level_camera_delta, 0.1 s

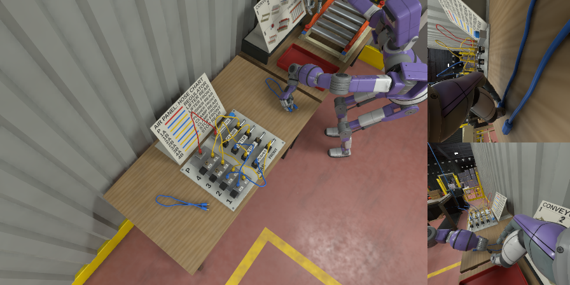R 513 1178 1326, 21 73 -65, -95 0 -31, 14, tips 15 27 124, 15 67 125, 7 44 74, -10 40 66. L 411 1537 944, 36 70 -62, 87 -1 49, 1, tips 15 -34 124, 16 -58 125, 7 -44 69, -10 -40 61. Base. Camera 2370, -2 90 43, 100 2 0

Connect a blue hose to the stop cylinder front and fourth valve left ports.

R500500500500500500499t500500500i500500500m500500500r500500499 L500490500499501500499t503470486i506529485m500500497r500499497 B500500500
